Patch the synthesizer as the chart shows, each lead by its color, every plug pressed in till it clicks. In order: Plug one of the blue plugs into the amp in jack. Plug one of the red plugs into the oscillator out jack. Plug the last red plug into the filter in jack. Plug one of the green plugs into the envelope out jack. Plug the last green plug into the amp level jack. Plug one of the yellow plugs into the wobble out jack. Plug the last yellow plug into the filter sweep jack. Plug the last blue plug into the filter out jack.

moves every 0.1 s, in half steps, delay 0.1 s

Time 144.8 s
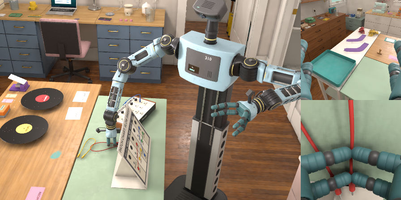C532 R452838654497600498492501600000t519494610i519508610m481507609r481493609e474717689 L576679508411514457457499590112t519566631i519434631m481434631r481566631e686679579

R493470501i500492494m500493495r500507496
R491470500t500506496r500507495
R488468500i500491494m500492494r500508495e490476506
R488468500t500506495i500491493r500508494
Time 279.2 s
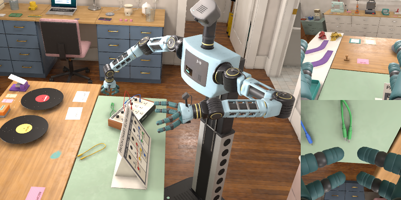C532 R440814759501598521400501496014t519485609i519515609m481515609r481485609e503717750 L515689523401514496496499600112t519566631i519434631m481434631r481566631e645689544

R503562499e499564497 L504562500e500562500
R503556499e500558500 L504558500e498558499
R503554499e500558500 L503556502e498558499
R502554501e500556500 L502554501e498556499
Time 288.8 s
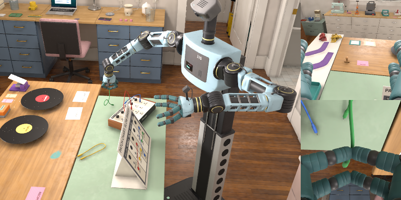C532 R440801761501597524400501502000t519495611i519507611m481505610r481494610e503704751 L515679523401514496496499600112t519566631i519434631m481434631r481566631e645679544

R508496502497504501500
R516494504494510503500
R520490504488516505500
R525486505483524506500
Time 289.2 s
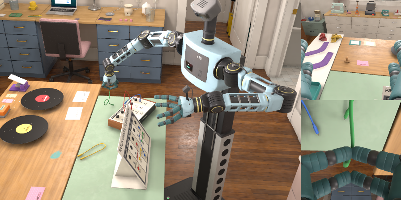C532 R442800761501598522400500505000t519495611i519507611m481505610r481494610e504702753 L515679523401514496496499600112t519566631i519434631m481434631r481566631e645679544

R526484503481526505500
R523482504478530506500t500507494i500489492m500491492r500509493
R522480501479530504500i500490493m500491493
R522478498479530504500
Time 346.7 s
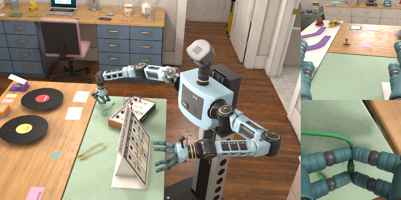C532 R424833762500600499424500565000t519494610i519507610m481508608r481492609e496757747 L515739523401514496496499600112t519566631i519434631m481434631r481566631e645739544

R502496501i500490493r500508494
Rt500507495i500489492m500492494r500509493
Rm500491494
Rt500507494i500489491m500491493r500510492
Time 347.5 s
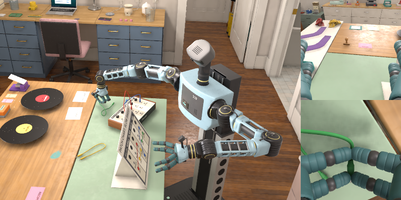C532 R426833762500600499427500569000t519495609i519507609m481508608r481492609e498756749 L515739523401514496496499600112t519566631i519434631m481434631r481566631e645739544

R547496515496540503500i500486488m500488490r500513489
R551494515497542501500t500509492
R552494513497542501500t500510492i500485487m500487489r500514488
R552494508497542501500
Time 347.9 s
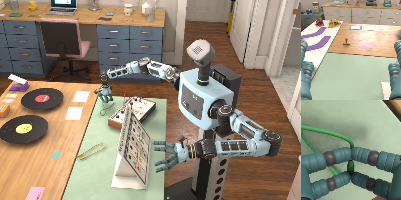C532 R433833764498600498443500582000t519495609i519507609m481508608r481492609e504750756 L515739523401514496496499600112t519566631i519434631m481434631r481566631e645739544

R554494502497544501500
R556494499498544499500
R555492496498544499500t500510491
R554490493498544499500
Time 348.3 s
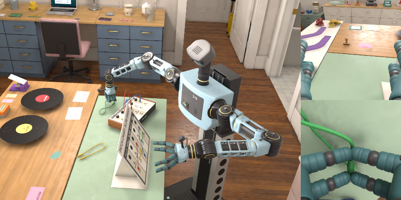C532 R441832765497600498464501593000t519495609i519507609m481507608r481492609e509743761 L515739523401514496496499600112t519566631i519434631m481434631r481566631e645739544

R551488487498542499500
R547486481498542499500
R545486472498542499500e527466513
R543486469498542499500
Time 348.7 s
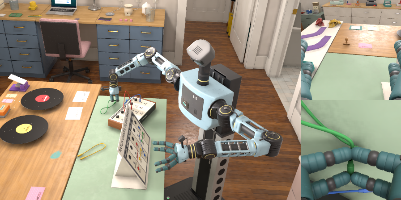C532 R449830761497600499488501599000t519495609i519507609m481507608r481492609e514736763 L515739523401514496496499600112t519566631i519434631m481434631r481566631e645738544

R535488469498538499500
R529490477498530499500
R519492486
R511496492500510500500
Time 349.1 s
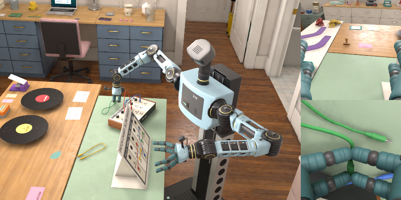C532 R453829758496600499504502600000t519495609i519507609m481507608r481492609e517732764 L515739523401514496496499600112t519566631i519434631m481434631r481566631e645738544

hold
hold
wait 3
L502496501
L502490501
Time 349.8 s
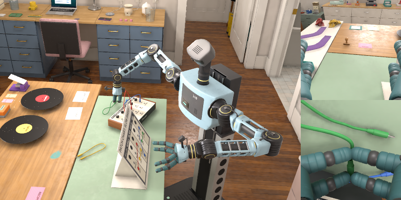C532 R453829757496600499505501600000t519495609i519507609m481507608r481492609e517732764 L515739523401514496496499600112t519566631i519434631m481434631r481566631e645738544

R502500501e492492498 L502480501e498488499
Re489486496 L503472499e500478500
Re484480496 L503462499e500464500
Re482480495 L504456500e500456500
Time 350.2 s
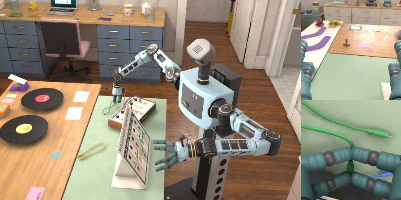C532 R453829758497600499505501600000t519495609i519507609m481507608r481492609e516730764 L515736523401514496496499600112t519566631i519434631m481434631r481566631e644735544

Re482478495 L503450502e500450500
Re482476492 L503446502e500446500
Re482476492 L502444501e498446499
Re482478492 L503442499e498448499
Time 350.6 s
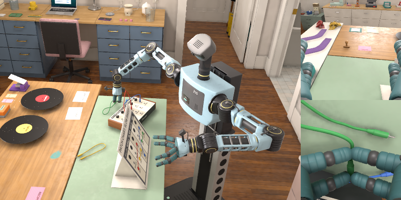C532 R453829758497600499505502600000t519495609i519507609m481507608r481492609e513727763 L515727523401514496496499600112t519566631i519434631m481434631r481566631e645728544

Re484480491 L503440499e498450499
Re484482491 L503444499e498452499
Re486482492 L502448501e498454499
R503498499e486482492 L502452501e498456499
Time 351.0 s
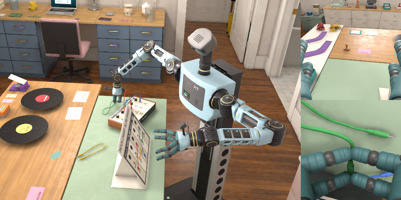C532 R453829758497600499505502600000t519495609i519507609m481507608r481492609e511724762 L515720523401514496496499600112t519566631i519434631m481434631r481566631e644720544

Re487484490 L502458501e500456500
R503496499e487484490 L503466499e500458500
L504476500
hold
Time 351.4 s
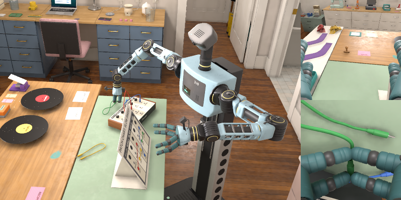C532 R453829757497600499505502600000t519495609i519507609m481507608r481492609e509721760 L515714523401514496496499600112t519566631i519434631m481434631r481566631e644714544

hold
hold
hold
Re498500499 Le498496499
R500490500e498492499 L502490501e498490499
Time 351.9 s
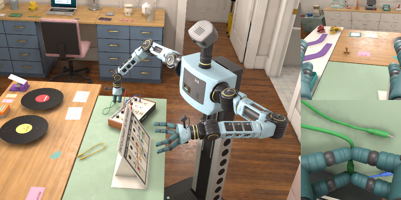C532 R453829757497600499505501600000t519495609i519507609m481507608r481492609e509721760 L515713523401514496496499600112t519566631i519434631m481434631r481566631e645713544

R500478500e498480499 L502478501e498476499
R502462501e498464499 L502462501e498464499
R502446501e500450500 L503446499e498452499
R502432501e503440502 L504434500e498446499
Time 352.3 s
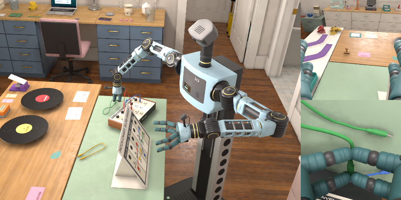C532 R453825757497600499505501600000t519495609i519507609m481507608r481492609e509716760 L515709523401514496496499600112t519566631i519434631m481434631r481566631e645709544

R502434501e503442502 L504436500e498446499
R503442499e502446501 L504442500e498448499
R503446499e500448500 L502444501e498448499
R503444499e500446500 L502444501e498446499
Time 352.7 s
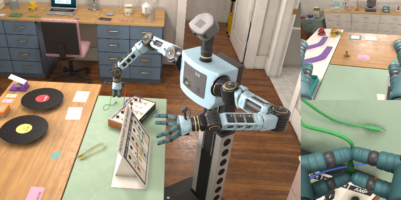C532 R453815757496600499505501600000t519495609i519507609m481507608r481492609e509708760 L515699523401514496496499600112t519566631i519434631m481434631r481566631e644701544

R502446501e498448499 L502446501e498446499
R502444501e498446499 L503446499e500446500
R502442501e498444499 L504444500e500444500
R503440499e498444499 L504442500e500442500
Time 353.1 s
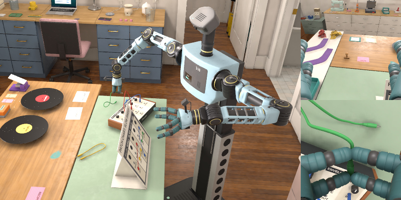C532 R453808758496600499505501600000t519495609i519507609m481507608r481492609e509699760 L515692523401514496496499600112t519566631i519434631m481434631r481566631e644692544

R503440499e500444500 L502442501e500442500
R503444499e500446500 L502444501e498444499
R502450501e498450499 L502450501e498446499
R502460501e496456495 L503458499e500448500
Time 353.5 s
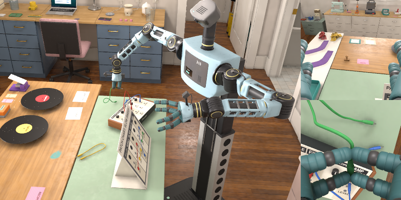C532 R453799757496600499505501600000t519495609i519507609m481507608r481492609e509691760 L515683523401514496496499600112t519566631i519434631m481434631r481566631e644684544

R502474501
hold
hold
L504496500
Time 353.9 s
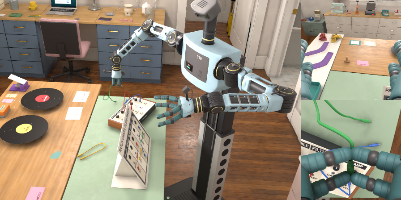C532 R453795758497600499505501600000t519495609i519507609m481507608r481492609e509687760 L515679523401514496496499600112t519566631i519434631m481434631r481566631e644679544

hold
hold
hold
hold
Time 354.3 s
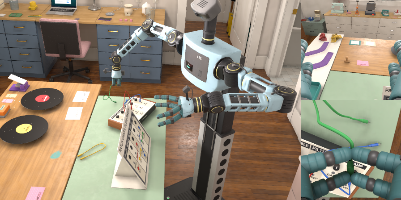C532 R453795758496600499505501600000t519495609i519507609m481507608r481492609e509687760 L515679523401514496496499600112t519566631i519434631m481434631r481566631e645679544

Rr500515487
hold
hold
hold
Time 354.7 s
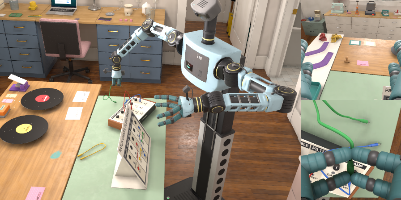C532 R453795758496600499505501600000t519495609i519507609m481507608r481492609e509687760 L515679523401514496496499600112t519566631i519434631m481434631r481566631e645679544

hold
hold
hold
hold
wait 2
